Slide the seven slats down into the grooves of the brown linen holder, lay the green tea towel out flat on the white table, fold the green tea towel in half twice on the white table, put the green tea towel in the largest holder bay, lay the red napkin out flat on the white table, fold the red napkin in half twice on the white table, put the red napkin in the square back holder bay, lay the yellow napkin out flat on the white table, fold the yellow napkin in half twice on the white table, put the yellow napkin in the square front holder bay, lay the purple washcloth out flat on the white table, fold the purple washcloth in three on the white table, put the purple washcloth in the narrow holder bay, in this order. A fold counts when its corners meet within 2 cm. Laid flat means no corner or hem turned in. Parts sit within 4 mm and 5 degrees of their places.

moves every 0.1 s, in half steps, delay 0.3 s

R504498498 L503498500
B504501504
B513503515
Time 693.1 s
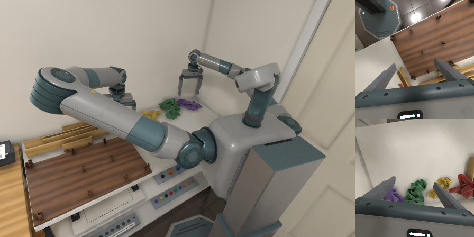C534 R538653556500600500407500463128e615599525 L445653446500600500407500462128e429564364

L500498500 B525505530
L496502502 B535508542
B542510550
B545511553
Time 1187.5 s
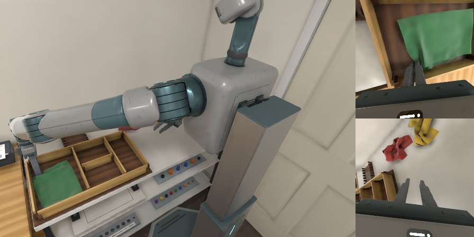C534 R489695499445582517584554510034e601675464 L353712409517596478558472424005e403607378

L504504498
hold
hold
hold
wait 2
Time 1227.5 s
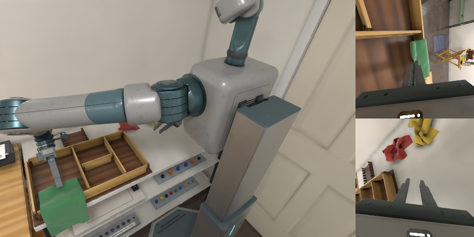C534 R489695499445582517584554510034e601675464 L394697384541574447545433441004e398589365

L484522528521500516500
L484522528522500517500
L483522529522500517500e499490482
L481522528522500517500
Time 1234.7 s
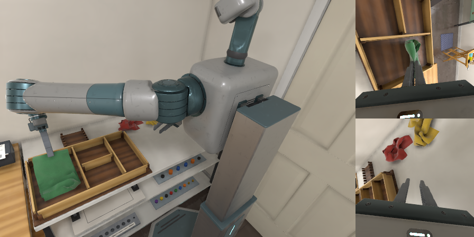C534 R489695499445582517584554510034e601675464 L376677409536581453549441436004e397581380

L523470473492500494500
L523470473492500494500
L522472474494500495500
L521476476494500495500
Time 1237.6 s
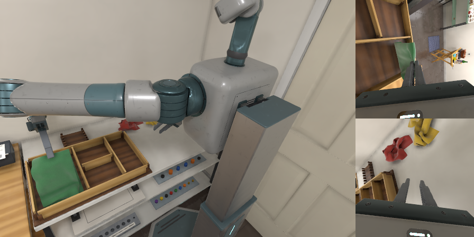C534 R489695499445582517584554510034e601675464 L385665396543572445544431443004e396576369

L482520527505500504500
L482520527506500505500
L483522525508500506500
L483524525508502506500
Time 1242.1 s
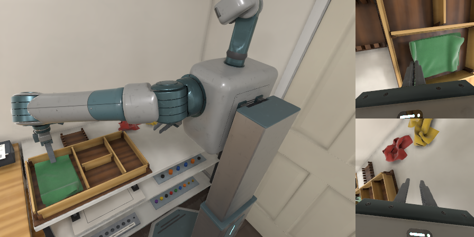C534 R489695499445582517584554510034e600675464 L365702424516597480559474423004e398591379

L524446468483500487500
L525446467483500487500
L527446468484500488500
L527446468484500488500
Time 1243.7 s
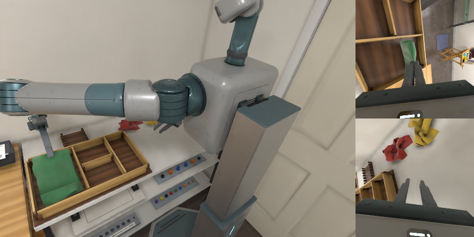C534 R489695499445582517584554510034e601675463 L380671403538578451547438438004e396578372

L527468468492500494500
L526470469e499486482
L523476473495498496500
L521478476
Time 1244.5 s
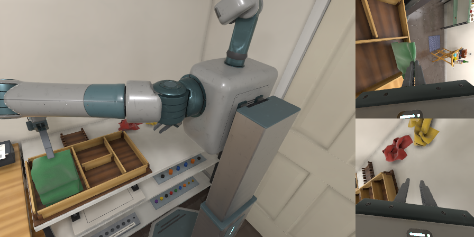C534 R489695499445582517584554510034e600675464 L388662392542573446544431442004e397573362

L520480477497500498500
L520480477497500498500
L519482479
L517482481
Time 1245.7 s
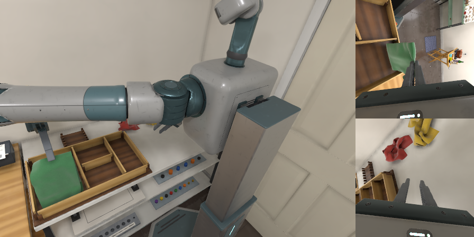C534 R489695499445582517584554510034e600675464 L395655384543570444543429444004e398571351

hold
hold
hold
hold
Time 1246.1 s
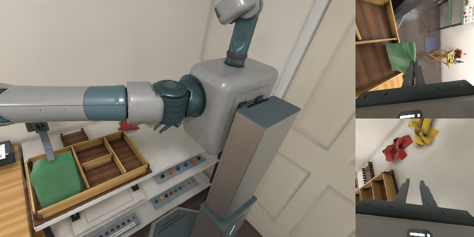C534 R489695499445582517584554510034e600675464 L395655384543570444542429444004e398571351

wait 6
L502498501
L498500506
L493504512
L488506519502500501500
L486508522
L486510525
L485510526500500503500
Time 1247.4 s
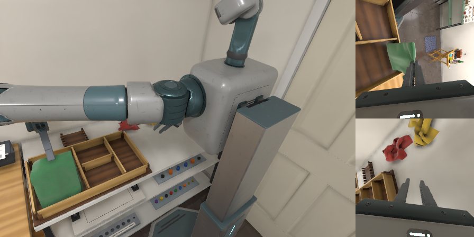C534 R489695499445582517584554510034e600675464 L394655384543570444542429444004e398571353

L485510526502500504500
L483510525
L483510525503500502500
L483512525
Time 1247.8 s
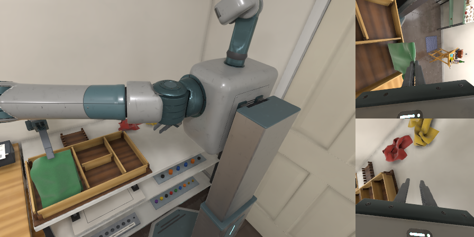C534 R489695499445582517584554510034e600675464 L391657388543571444543429444004e397572357

L483514525503500502500e496504538
L485516523503500502500
L485518523505500504500
L486520525505500504500
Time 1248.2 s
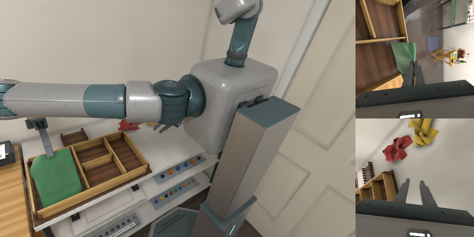C534 R489695499445582517584554510034e600675464 L388660393542572445544431443004e397573362

L485520523505500504500
L485520523506500505500
L485522523
L486522522505500506500
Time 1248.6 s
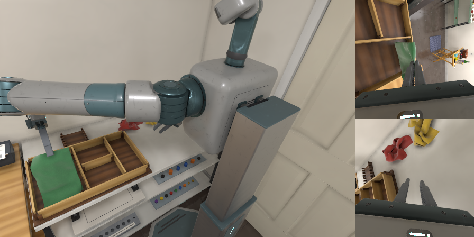C534 R489695499445582517584554510034e600676464 L385663397541574447545432441004e396574367

L487522523
L487522523505502506500
L486522522506502505500
L486524522508500506500
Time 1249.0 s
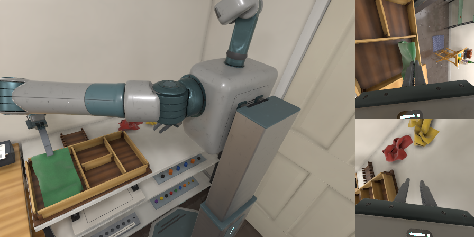C534 R489695499445582517584554510034e600676464 L382667401540576449546435440004e396576371

L486524522508500506500
L486526522508500506500
L487526520508500506500
L488528519510500507500
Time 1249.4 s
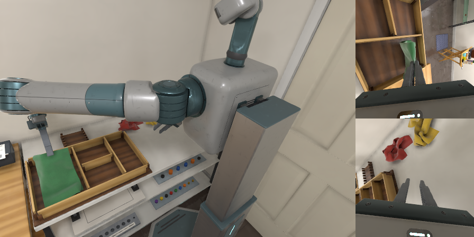C534 R489695499445582517584554510034e600676464 L379671405537579451548439437004e396578374

L488526519510500507500
L490526520510500507500
L490524520508500506500
L491518516506500505500
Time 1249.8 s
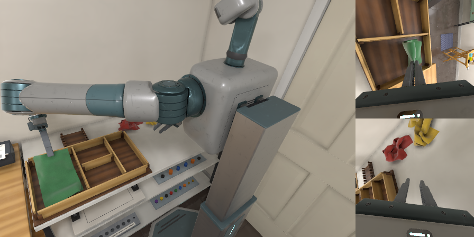C534 R489695499445582517584554510034e600676464 L376676408535582455550443435004e396580377

L493512512505500504500
hold
hold
hold
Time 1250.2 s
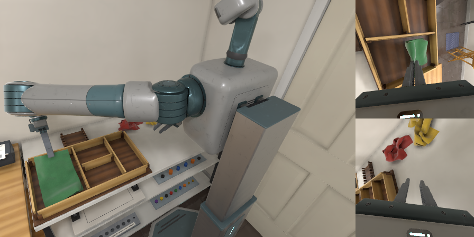C534 R489695499445582517584554510034e600676464 L374681412532585459552448432004e397582378

hold
L503498500
hold
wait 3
L502502501503500502500
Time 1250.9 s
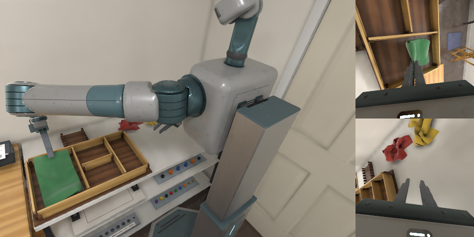C534 R489695499445582517584554510034e600676464 L373682412531586460552449432004e397583379

L499506504505500504500
L497514508506500505500
L493522512508500506500
L492528517511500508500
L491532518513500510500
L490532520514500511500
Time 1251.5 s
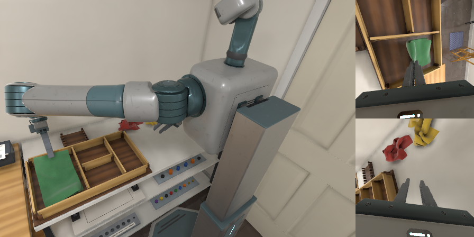C534 R489695499445582517584554510034e600676464 L373683413530587461553451431004e397583378

L488532519514500511500
L488532519514500511500
L489532517513500510500e502508504
L488530519513500510500
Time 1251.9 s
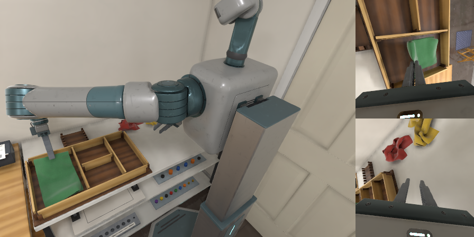C534 R489695499445582517584554510034e600676464 L371689416526591467555458428004e397585378

L488530519513500510500
L489530517513500510500
L491530516513500510500
L491528516511500508500
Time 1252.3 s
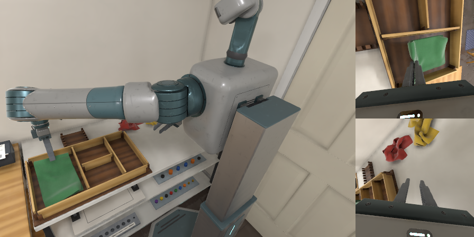C534 R489695499445582517584554510034e601675464 L369694419522594473557465425004e397586377

L492526514510500507500
L492526514508500506500
L493526512508500506500
L493524512507500508500
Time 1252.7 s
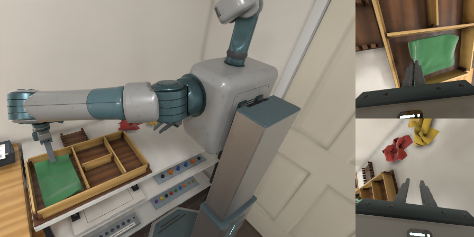C534 R489695499445582517584554510034e601675464 L366700422516596479558474423004e398588377

L494522511507500508500
L494522511506500505500
L494520511506500505500
L496516509505500504500
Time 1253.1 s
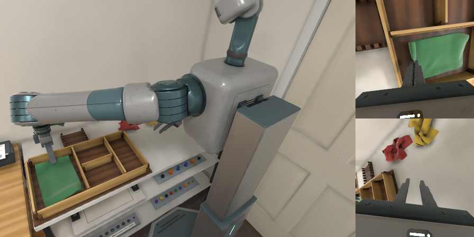C534 R489695499445582517584554510034e601675464 L364705424513598484559480422004e398591377

L498512506505500504500
L500506503
hold
hold
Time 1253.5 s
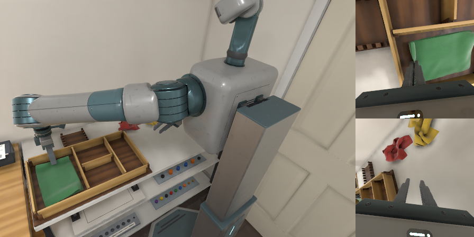C534 R489695499445582517584554510034e601675464 L363709426510599487560484422004e399593378

L506486495495500496500
L510470490490500493500
L515452484486500489500
L517440481481500488500
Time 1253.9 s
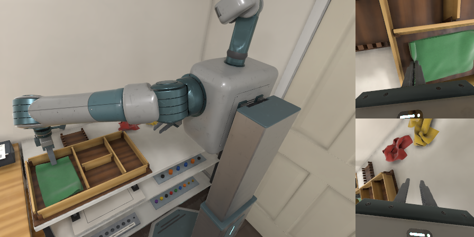C534 R489695499445582517584554510034e601675464 L363710426509599489560485421004e399594378

L520434477478500486500
L522432474477500485500
L525434471478500483500
L528434466479500484500
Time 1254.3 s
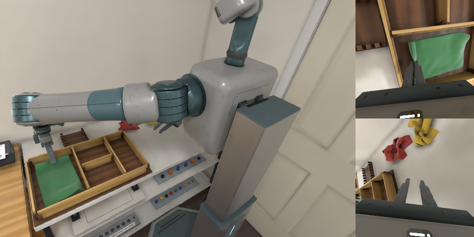C534 R489695499445582517584554510034e601675464 L364704424514597482559477423004e398591379

L532436461479500484500
L534436458479500484500
L534436458479500484500
L533436460479500484500
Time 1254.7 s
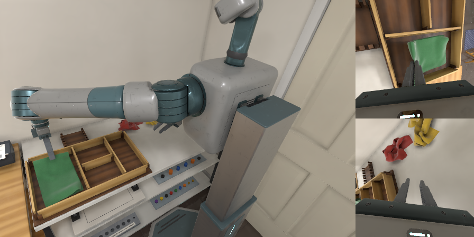C534 R489695500445582517584554510034e601675464 L368693420523593470556462426004e398587381

L530438460481500485500e496478505
L529440459481500488500
L530444457484500491500
L536448457487500490500
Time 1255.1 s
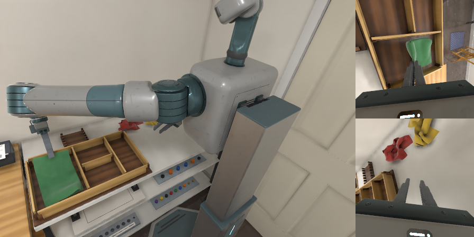C534 R489695499445582517584554510034e601675464 L372684414530587462553451431004e397583379

L537452455489500492500
L536454457489500492500
L536454457489500492500
L536454457489500492500
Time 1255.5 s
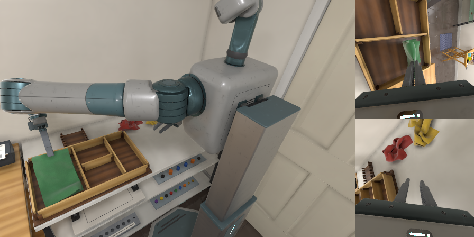C534 R489695499445582517584554510034e601675464 L378674406536581453549441436004e396579376

L533452460490500493500
L530452460492500494500
L524450468494498495500
L522450474495498496500
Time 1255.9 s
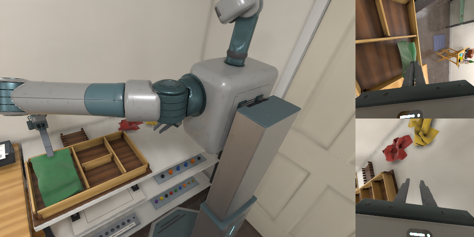C534 R489695499445582517584554510034e601675464 L383668400539577449546436439004e396576369

L519448479495500496500
L516448482
L516448482497500498500
L516450482497500498500
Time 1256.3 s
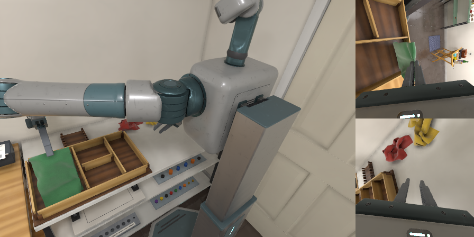C534 R489695499445582517584554510034e601675464 L388659393542573446544432442004e397573362

L516454482497500498500
L514460485497500498500
L506472495e500488503
L502484504
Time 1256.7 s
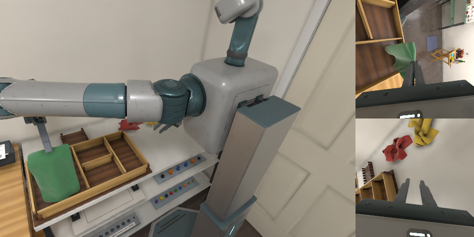C534 R489695499445582517584554510034e601675464 L390651390542572445544430443004e397570357

L498494509
L498498506
L506498492
L515496481
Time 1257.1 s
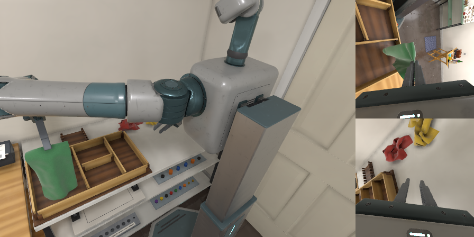C534 R489695499445582517584554510034e601675464 L391646389543571444543429444004e397568355

L511496488
L503498502498500499500
L507502498
L517506481
